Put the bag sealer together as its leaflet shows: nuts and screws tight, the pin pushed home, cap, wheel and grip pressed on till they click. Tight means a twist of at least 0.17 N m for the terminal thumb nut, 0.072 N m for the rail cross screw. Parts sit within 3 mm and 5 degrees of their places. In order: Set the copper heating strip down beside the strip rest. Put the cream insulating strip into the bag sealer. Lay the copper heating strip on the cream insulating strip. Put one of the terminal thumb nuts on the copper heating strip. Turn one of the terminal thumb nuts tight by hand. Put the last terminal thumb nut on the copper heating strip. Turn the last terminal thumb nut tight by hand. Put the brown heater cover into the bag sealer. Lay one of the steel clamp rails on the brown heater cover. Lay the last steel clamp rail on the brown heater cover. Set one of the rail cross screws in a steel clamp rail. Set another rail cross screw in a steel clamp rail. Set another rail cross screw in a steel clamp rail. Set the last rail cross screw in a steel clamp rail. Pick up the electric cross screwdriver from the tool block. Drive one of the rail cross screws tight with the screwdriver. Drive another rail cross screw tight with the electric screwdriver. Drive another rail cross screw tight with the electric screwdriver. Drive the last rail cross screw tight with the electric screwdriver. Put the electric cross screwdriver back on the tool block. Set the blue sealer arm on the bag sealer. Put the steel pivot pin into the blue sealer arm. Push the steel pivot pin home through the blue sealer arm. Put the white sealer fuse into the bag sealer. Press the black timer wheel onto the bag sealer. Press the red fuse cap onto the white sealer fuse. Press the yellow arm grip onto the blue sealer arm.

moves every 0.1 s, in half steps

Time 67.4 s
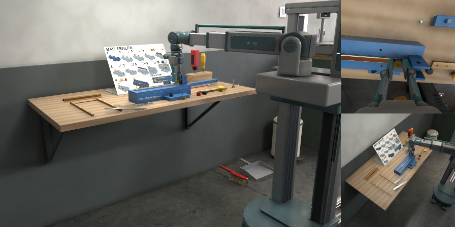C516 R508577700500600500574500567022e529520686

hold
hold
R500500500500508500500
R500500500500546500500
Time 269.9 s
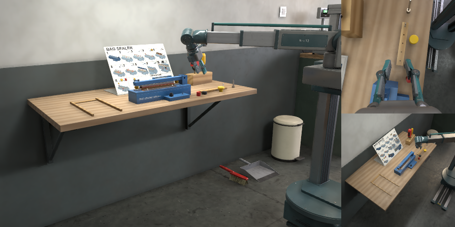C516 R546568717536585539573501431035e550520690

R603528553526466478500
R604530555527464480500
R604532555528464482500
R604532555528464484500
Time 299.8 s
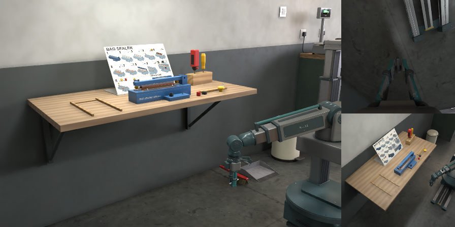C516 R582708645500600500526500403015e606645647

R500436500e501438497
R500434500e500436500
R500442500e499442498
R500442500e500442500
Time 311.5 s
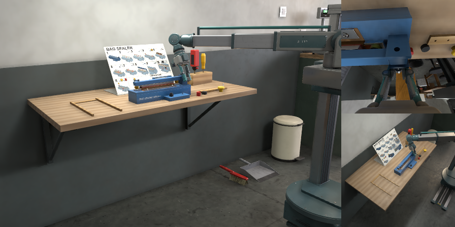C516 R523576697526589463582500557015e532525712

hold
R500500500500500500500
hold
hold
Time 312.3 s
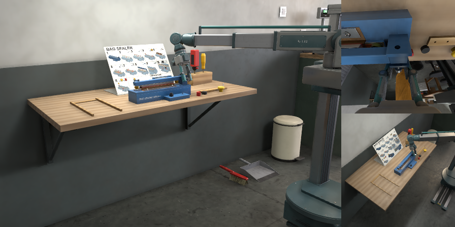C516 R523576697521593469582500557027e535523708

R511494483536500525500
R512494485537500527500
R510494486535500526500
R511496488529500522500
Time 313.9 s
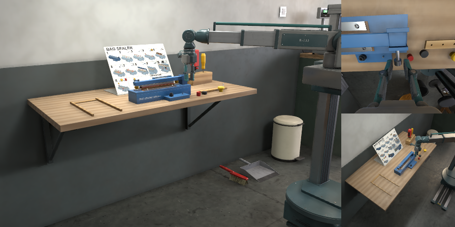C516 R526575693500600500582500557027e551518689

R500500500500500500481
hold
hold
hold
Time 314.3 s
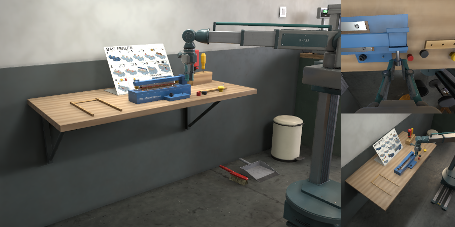C516 R526575693500600500582500557017e551518689

hold
hold
hold
R500498500495500498500
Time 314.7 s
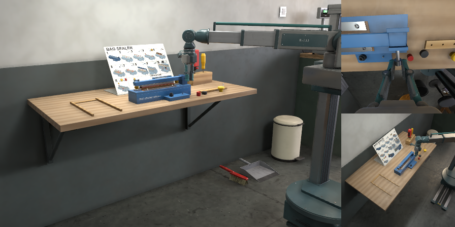C516 R526575693500600500582500557016e551518689

R501494502492498494500
R499494503489498493500
R498494505489498493500
R496496506
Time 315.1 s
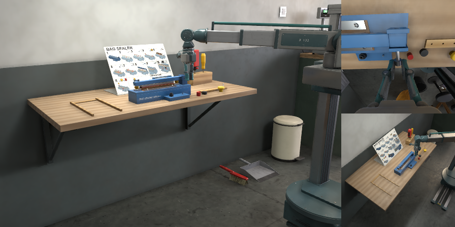C516 R526574694503600494582501558016e549517692

R493496511
R491498512497500499500
R492498513
R490498514
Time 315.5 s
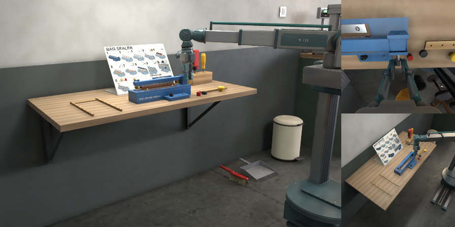C516 R524574695504600493581501558016e547517695

R489500512
R491500512
R493500511
R493498511
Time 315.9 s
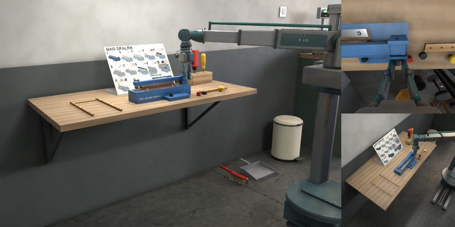C516 R523574697504600493581501558016e546517697

R493498511
R491498512
R493498511
R494498508
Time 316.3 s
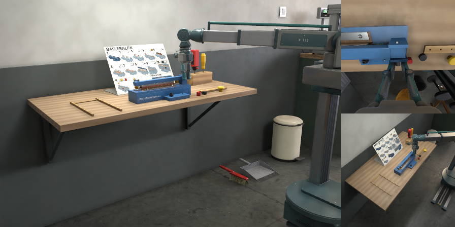C516 R522574699504600493581501558016e544517698

R496498508
R496498506
hold
hold
R499498503500500500515
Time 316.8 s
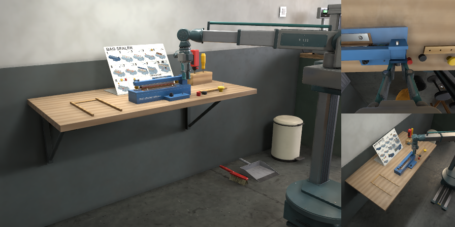C516 R522574699504600493581501558016e544517698

R499498503500500500511
hold
hold
hold
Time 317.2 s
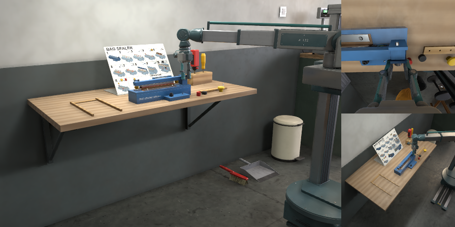C516 R521573700504600493582501558027e544517699

R500500500
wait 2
R500474500
R503450501500502500492
R519432512500510500500
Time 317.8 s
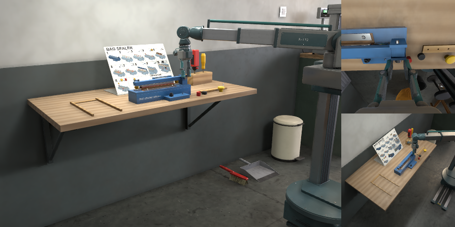C516 R521570700504600493582501558027e544514699

R542432528502520499500
R564452543503532501500
R578476553503540501500
R586502557503544501500
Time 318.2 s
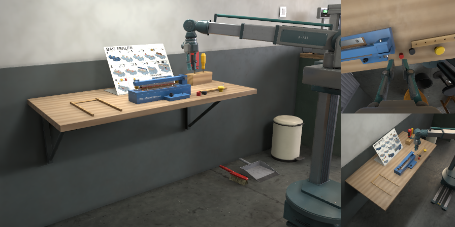C516 R531562706502600493590501543019e553507703

R586516559504546501500
R586524559504546501500
R588526558504546501500
R590530557504546501500
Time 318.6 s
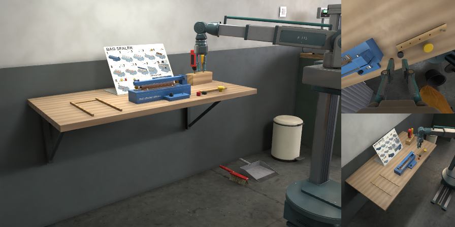C516 R545565716500600495598501518019e567510710

R592532557504548501500
R593536559504548499500
R591538559504546499500
R590542562504546499500
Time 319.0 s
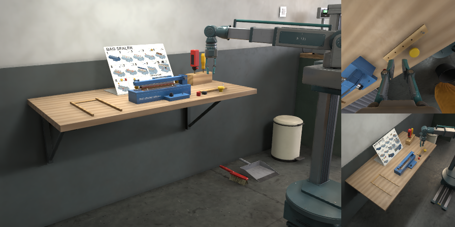C516 R560571725499600497600500492019e582514716

R587546561504546499500
R586550559504548499500
R583550556504546499500
R572546547504538499500
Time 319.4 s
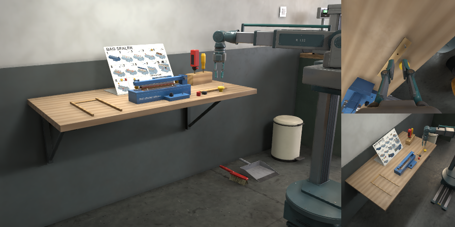C516 R574579735499600499594500467019e595521723

R556542538504528499500
R534534524
R515526514502508499500
hold
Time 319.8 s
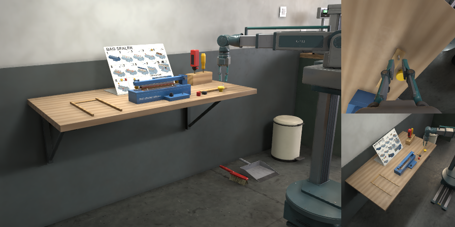C516 R579584739500600500591500458019e602526726

hold
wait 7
R502508499
R502518499
R501526497
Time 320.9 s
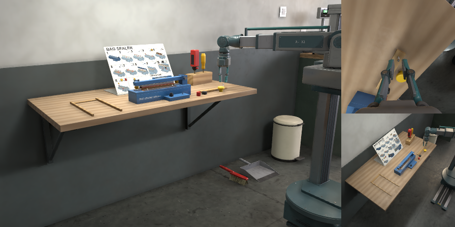C516 R579585739500600500591500458019e602527726

R499530498
R500524500
R500518500
hold
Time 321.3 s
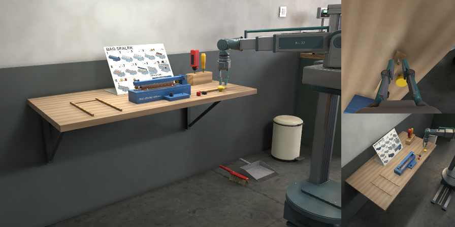C516 R579590739500600500591500458019e602531726

hold
hold
R500500500500502500481
hold
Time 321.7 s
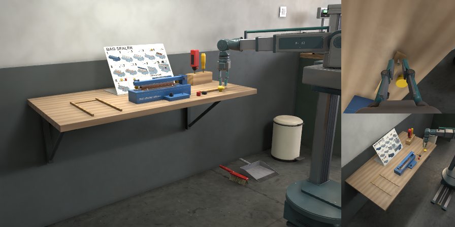C516 R579590739500600500590500457019e602531726

hold
R500500500500500500500
hold
hold
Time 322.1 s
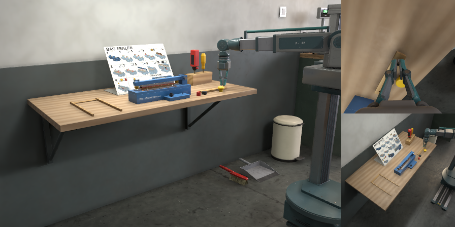C516 R579590739500600500590500457005e602531726

hold
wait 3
R499474498
R497446492500504500500
R488426472500516500500
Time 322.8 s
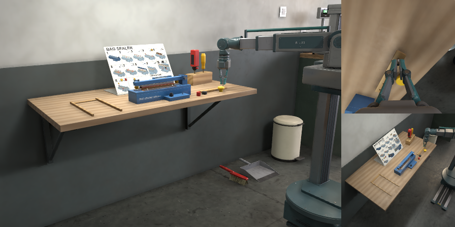C516 R579587739500600500590500457005e602529726

R478424448500530500500
R465436430500542500500
R457450420500548500500
R450464418500550500500
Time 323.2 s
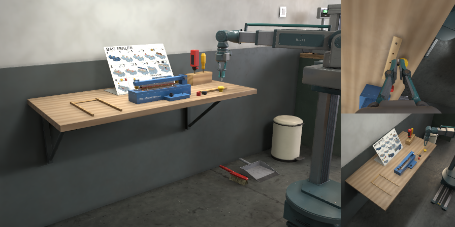C516 R575576729500600501580501440005e598519718

R444474420498550501500
R440482419498550501500
R436486421498550501500
R432490422500550500500
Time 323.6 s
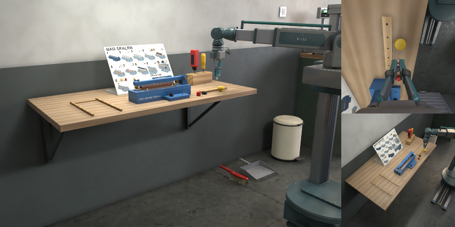C516 R565572717500600501560501420005e589516707

R429492423500550500500
R424496423500550500500
R420498422498550501500
R414500424498548501500
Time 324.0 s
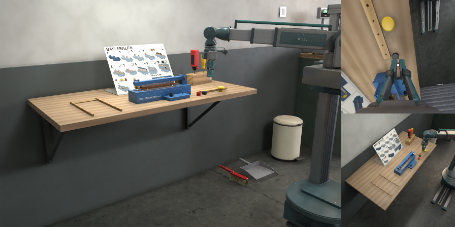C516 R554571705500600501536501407005e578515697

R408500426498550501500
R403502430500550500500
R397504430500550500500
R392508434500550500500
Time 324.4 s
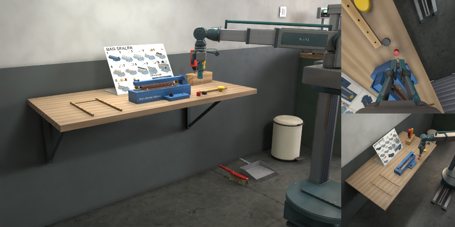C516 R539572693501600501509501400005e563516688

R388512435498550501500
R382512435499550503500
R378512435501550502500
R380514436500548500500
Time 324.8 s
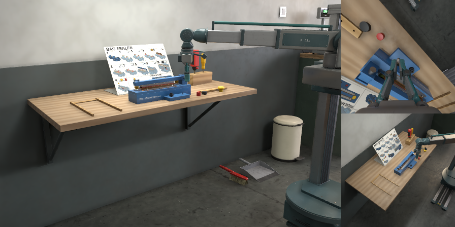C516 R520574683500600500482501402005e545517679

R388520442500544500500
R409522453498536501500
R431522467499526503500
R457522481501516502500
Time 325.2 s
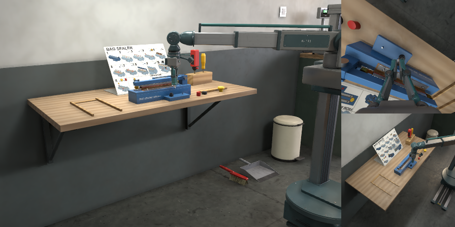C516 R505577675501600500461500408005e529520673

R475522490
R489520498500504500500
R496514499
R498508501
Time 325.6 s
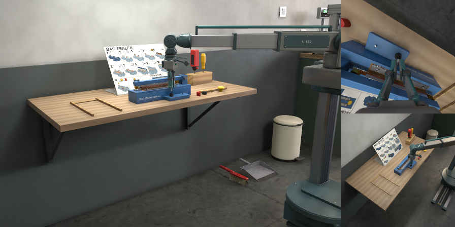C516 R502580674500600500457501410005e526523671

hold
hold
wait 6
R500504500
R498506501
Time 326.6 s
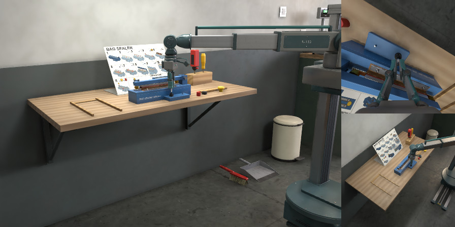C516 R502580674500600500457500410005e526523672

R498510501
R498512501
R501512502
R501512502
